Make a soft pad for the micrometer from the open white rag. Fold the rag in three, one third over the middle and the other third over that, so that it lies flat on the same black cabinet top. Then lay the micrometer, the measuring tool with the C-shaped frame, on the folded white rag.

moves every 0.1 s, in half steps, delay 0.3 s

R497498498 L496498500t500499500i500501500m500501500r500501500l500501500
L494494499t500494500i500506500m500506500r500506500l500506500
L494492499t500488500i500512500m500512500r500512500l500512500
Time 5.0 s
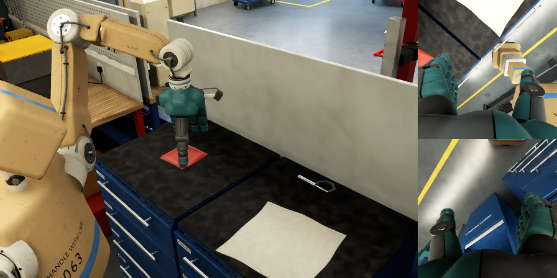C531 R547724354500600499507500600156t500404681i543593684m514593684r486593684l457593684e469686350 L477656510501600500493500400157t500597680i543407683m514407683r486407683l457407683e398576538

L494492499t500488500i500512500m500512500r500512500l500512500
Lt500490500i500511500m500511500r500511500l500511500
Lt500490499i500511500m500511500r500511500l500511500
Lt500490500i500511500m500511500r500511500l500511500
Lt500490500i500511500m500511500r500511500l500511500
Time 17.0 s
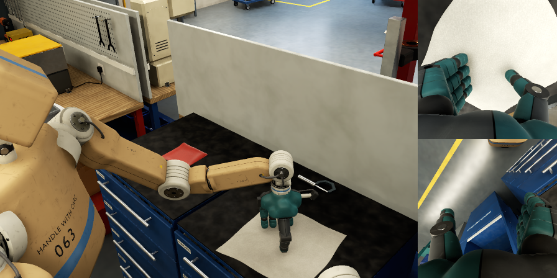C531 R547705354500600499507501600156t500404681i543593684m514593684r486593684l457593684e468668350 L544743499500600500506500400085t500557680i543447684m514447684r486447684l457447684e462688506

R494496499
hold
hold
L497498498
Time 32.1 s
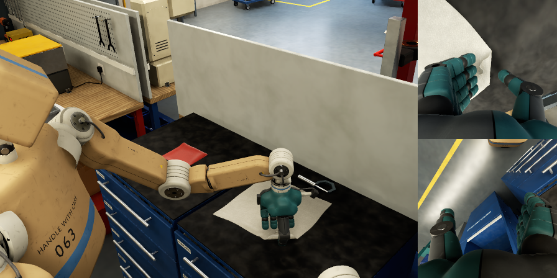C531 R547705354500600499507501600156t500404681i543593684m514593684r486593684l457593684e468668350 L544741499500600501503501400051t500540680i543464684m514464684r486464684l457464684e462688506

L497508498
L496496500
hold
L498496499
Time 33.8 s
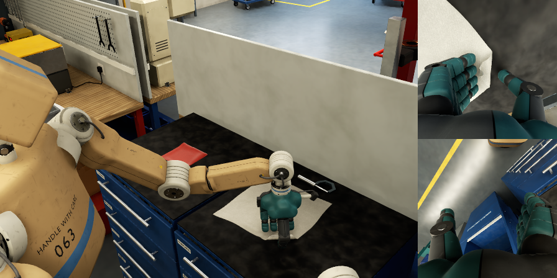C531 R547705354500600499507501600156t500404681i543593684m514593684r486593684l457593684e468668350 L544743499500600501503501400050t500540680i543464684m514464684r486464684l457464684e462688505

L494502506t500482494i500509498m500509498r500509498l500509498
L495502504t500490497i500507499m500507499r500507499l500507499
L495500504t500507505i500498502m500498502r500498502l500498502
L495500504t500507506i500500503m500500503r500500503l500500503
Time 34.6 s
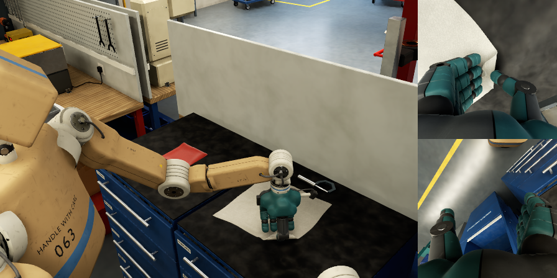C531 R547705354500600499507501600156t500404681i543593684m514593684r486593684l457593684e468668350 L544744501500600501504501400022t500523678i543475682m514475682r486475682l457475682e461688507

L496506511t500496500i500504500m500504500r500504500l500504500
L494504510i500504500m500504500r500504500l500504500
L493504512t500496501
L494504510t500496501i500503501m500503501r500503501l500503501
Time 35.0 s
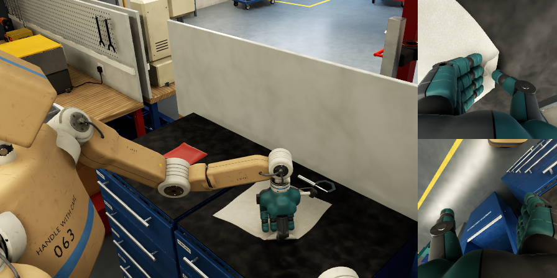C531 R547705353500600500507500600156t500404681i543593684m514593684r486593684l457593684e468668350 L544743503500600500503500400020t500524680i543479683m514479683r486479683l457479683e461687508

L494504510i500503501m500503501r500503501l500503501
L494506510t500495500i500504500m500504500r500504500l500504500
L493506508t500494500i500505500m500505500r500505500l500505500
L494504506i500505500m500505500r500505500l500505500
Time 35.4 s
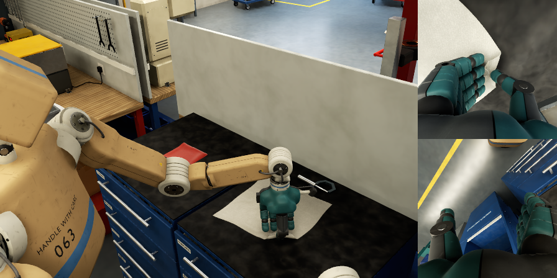C531 R547705354500600499507501600156t500404681i543593684m514593684r486593684l457593684e468668350 L544743504500600500503500400013t500521680i543483683m514483683r486483683l457483683e461687509

Lt500495500i500505500m500505500r500505500l500505500
Lt500495500i500505500m500505500r500505500l500505500
Lt500495500i500505500m500505500r500505500l500505500
Lt500495500i500505500m500505500r500505500l500505500
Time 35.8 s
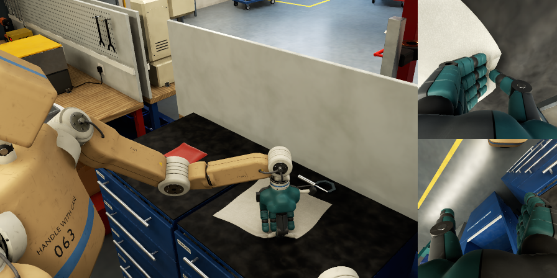C531 R547705353500600499507500600156t500404681i543593684m514593684r486593684l457593684e468668350 L544743505500600500504500400003t500517681i543488683m514488683r486488683l457488683e461687509

Lt500494500i500505500m500505500r500505500l500505500
L494506503t500490496i500504498m500504498r500504498l500504498
Lt500481491i500508496m500508496r500508496l500508496
Lt500473486i500512494m500512494r500512494l500512494
hold
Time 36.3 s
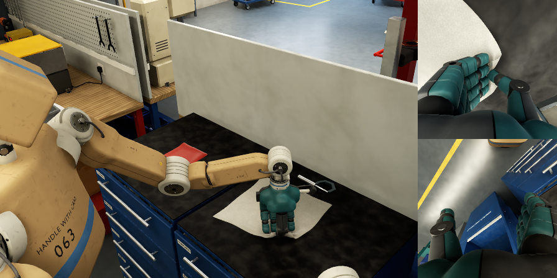C531 R547705354500600499507501600156t500404681i543593684m514593684r486593684l457593684e468668350 L544743505500600500504500400000t500515682i543493684m514493685r486493685l457493684e461687510

L496502507502506501500
L498498508502512501500
L503490511503518499500
L506482513501524498500
L510476511501530498500
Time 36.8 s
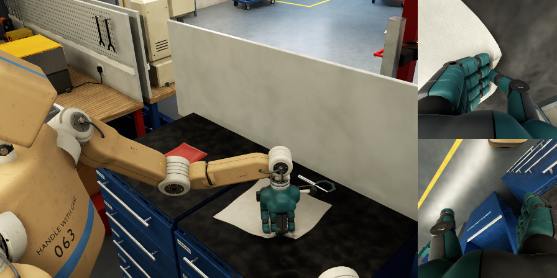C531 R547705353500600499507500600156t500404681i543593684m514593684r486593684l457593684e468668350 L544743505500600500502500400000t500514681i543494684m514494684r486494684l457494684e461687510

L510472511500534500500
L512474512500534500500
L512478514501534498500
L515486518501532498500
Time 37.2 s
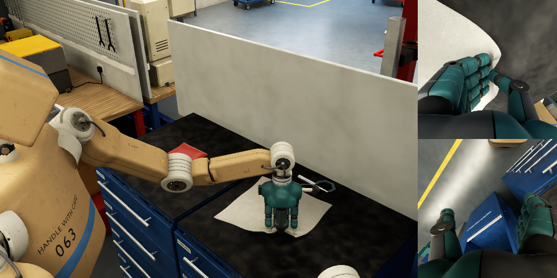C531 R547705354500600499507501600156t500404681i543593684m514593684r486593684l457593684e468668350 L547740508500600500481500402000t500514681i543494684m514494684r486494684l457494684e463685511

L516496524502532501500
L520502526500534500500
L519504527501534498500
L519504527501530498500
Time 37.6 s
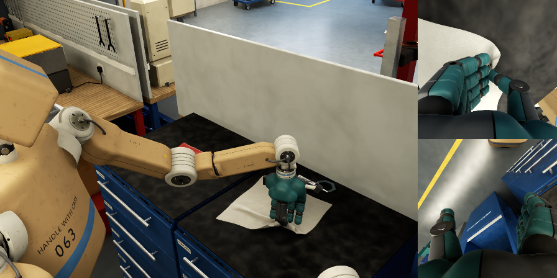C531 R547705354500600499507501600156t500404681i543593684m514593684r486593684l457593684e468668350 L551738512500600500457500410000t500514681i543494684m514494684r486494684l457494684e466680512

L518504525501528498500
L512502519501524498500
L506500513501518498500
L500496507501510498500
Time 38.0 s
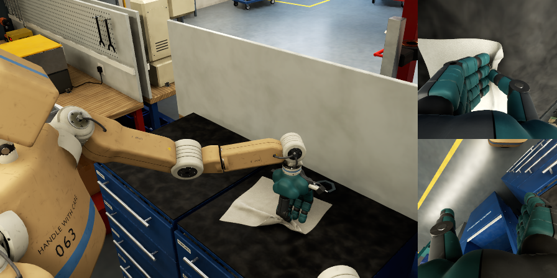C531 R547705354500600499507501600156t500404681i543593684m514593684r486593684l457593684e468668350 L556740518499600500436500423000t500514681i543494684m514494684r486494684l457494684e471673511

hold
L492494498
L490496497501500498500
hold
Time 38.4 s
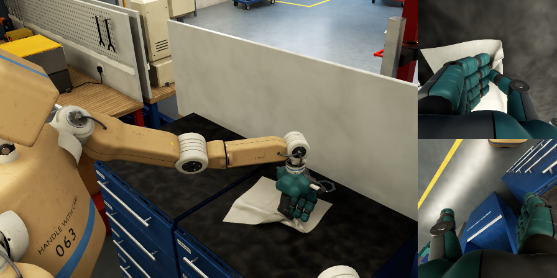C531 R547705354500600499507501600156t500404681i543593684m514593684r486593684l457593684e468668349 L559741521499600500428500431000t500514681i543494684m514494684r486494684l457494684e475667510

hold
hold
hold
L491492495
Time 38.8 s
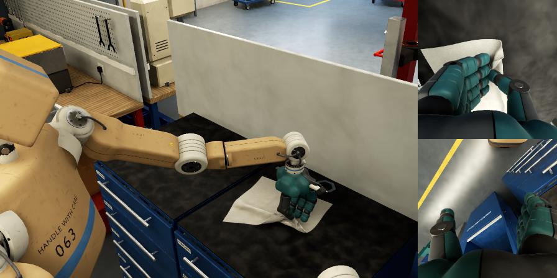C531 R547705354500600499507501600156t500404681i543593684m514593684r486593684l457593684e468668349 L558741521500600501428500431000t500514681i543494684m514494684r486494684l457494684e475668511

hold
L490492494
hold
hold
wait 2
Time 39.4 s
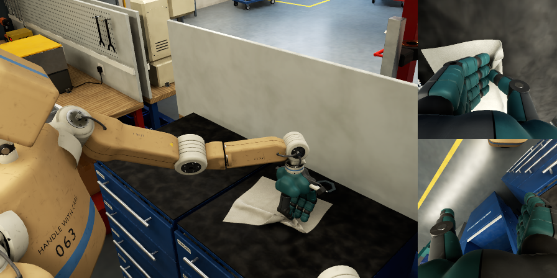C531 R547705354500600499507501600156t500404681i543593684m514593684r486593684l457593684e468668349 L558740521500600501428500431000t500514681i543494684m514494684r486494684l457494684e474668511

hold
L492494498
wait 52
Lt500479489i500507496m500507496r500507496l500507496
Lt500494495i500496499m500496499r500496499l500496499
Lt500510499i500484500m500489500r500489500l500484500
Lt500515500i500482500m500482500r500482500l500482500
Lt500517501m500483500r500483500
Lt500511501m500491500r500491500
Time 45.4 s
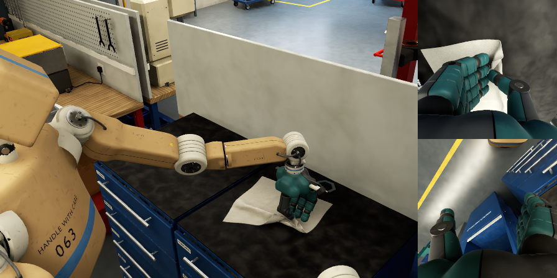C531 R547705354500600499507501600156t500404681i543593684m514593684r486593684l457593684e468668349 L558741521500600501428500431000t500513680i543492683m514492683r486492683l457492683e474669511

hold
Lt500502500
Lt500506500i500495500m500495500r500495500l500495500
Lt500511500i500489500m500489500r500489500l500489500
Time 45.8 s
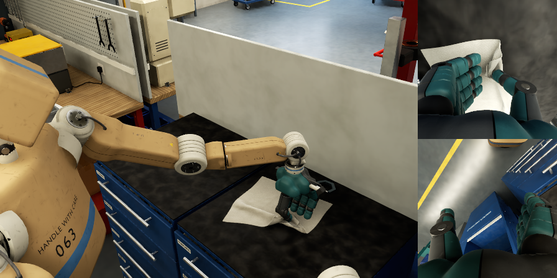C531 R547705354500600499507501600156t500404681i543593684m514593684r486593684l457593684e468668349 L558741521500600501428500431026t500527680i543475683m514475683r486475683l457475683e474669511

Lt500511500i500489500m500489500r500489500l500489500
hold
Li500497500m500497500r500497500l500497500
hold
L492484498
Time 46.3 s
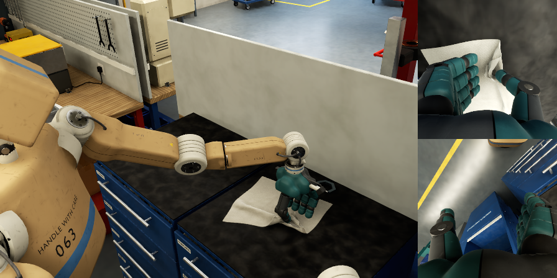C531 R547705354500600499507501600156t500404681i543593684m514593684r486593684l457593684e468668349 L558741521500600501428500431043t500535680i543466683m514466683r486466683l457466683e474669511

L492468498
L482454499
L464448502500504500500
L436460506500508500500
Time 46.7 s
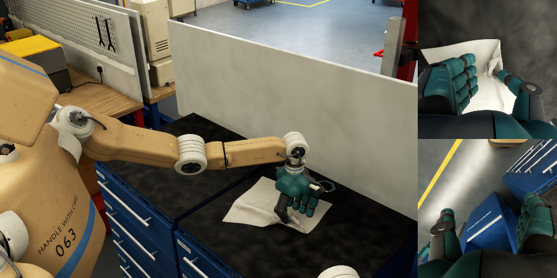C531 R547705354500600499507501600156t500404681i543593684m514593684r486593684l457593684e468668349 L558740521500600501428500431050t500539680i543464683m514464683r486464683l457464683e474669511

L410482512499512502500
L394500514499514502500
L391502515499516502500
L388502513498516503500
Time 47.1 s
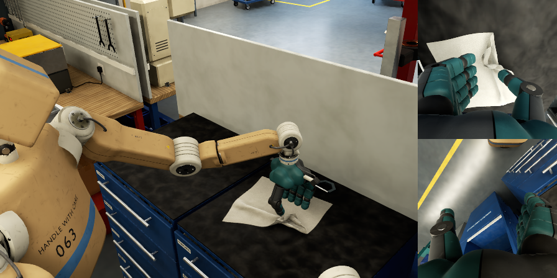C531 R547705354500600499507501600156t500404681i543593684m514593684r486593684l457593684e468668349 L554731521501600501426501433050t500539680i543464683m514464683r486464683l457464683e467675518

L388502513498516503500
L395504512498514503500
L404508513498512503500
L429516509498510503500
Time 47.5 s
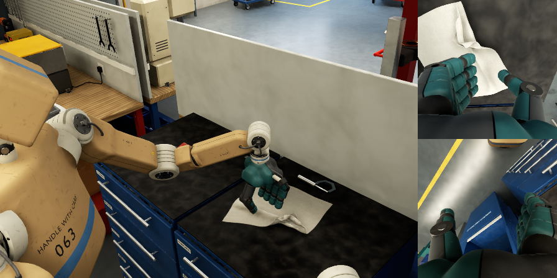C531 R547705354500600499507501600156t500404681i543593684m514593684r486593684l457593684e468668349 L529731525502600501418502442050t500539680i543463683m514463683r486463683l457463683e448687531

L460526504
L484524500499502502500
L494512499
hold
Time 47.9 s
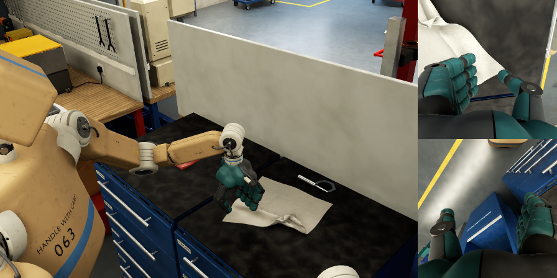C531 R546705354500600499507501600156t500404681i543593684m514593684r486593684l457593684e468668349 L510733527502600501413502450050t500539680i543464683m514464683r486464683l457464683e430690541

hold
hold
hold
L498496499
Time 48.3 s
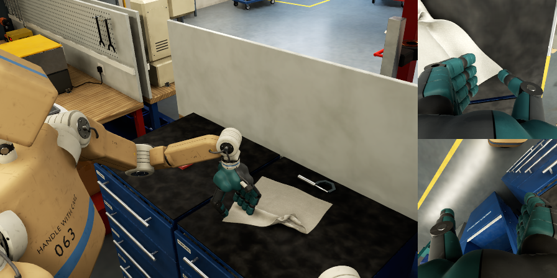C531 R547705354500600499507501600156t500404681i543593684m514593684r486593684l457593684e468668350 L509737528501600500413501451050t500539680i543464683m514464683r486464683l457464683e428692541

L503496499
hold
hold
hold
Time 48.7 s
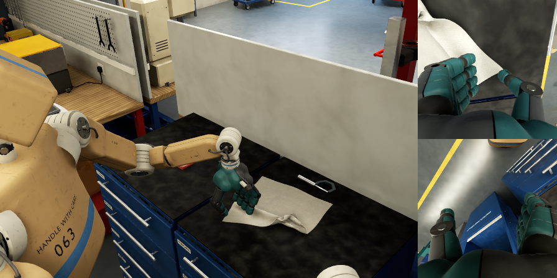C531 R547705354500600499507501600156t500404681i543593684m514593684r486593684l457593684e468668350 L508737528501600500413501451050t500539680i543464683m514464683r486464683l457464683e428692541

hold
L496500500
L496504500
L496506500
